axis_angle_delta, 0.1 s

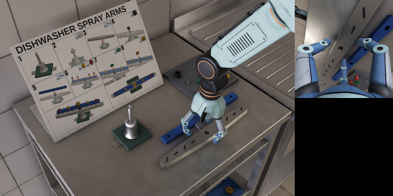R 392 127 24, 0 0 -100, 98 22 0, 74, tips 0 -45 146, 39 23 146, -39 23 147. Camera -117 537 775, 66 -29 -70, -42 -91 -2

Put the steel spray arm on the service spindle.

position: 0.0 0.0 -0.6; rotation: 0.28 -0.96 0.08 0.1; gripper: 7.4; thumb: 0.0 0.0 0.0; index: 0.0 0.0 0.0; middle: 0.0 0.0 0.0
